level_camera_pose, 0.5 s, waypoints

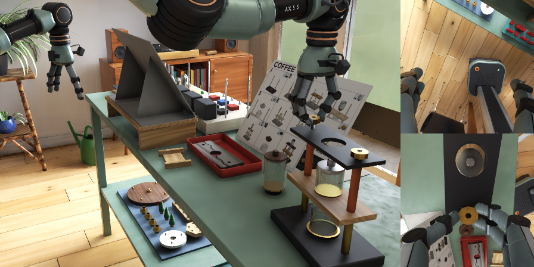R 237 270 813, 0 100 0, -92 0 -39, 20, tips 0 -19 145, 12 19 146, -12 16 146. L -426 332 1253, 0 100 0, 77 0 -64, 126, tips 0 75 145, 12 -74 147, -12 -74 147. Base. Camera 525, 0 36 93, 100 0 0
R559567453500600500408500461020t500500500i500500500m500500500 L394583563500600500577500436126t500500500i500500500m500500500 B500500500

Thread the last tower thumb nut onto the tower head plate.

R559568453500600500408500461005t500513495i500487495m500492498
